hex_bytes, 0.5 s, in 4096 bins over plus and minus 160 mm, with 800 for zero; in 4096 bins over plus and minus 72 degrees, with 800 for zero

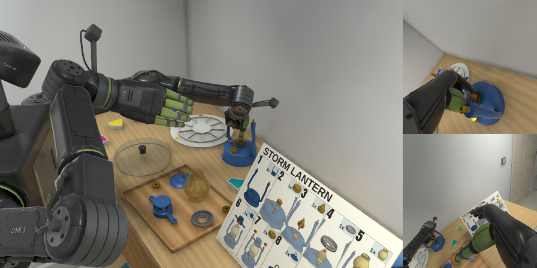R -90 418 806, 29 60 75, 94 -2 -35, 96, tips 15 -12 123, 21 106 124, 4 106 125, -13 107 122, -28 104 102. L 120 783 1247, 0 100 0, 3 0 -100, 2, tips 12 -35 124, 20 -60 126, 7 -45 69, -9 -41 62, -21 -40 56. Base. Camera 870, -1 53 85, 100 2 0

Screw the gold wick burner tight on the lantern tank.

7FB8027F88008008000008008008008008008008008008008008008008008008007FF8047FD800800800FFF78A8A882E87176983C800800800800800800800800800800800800
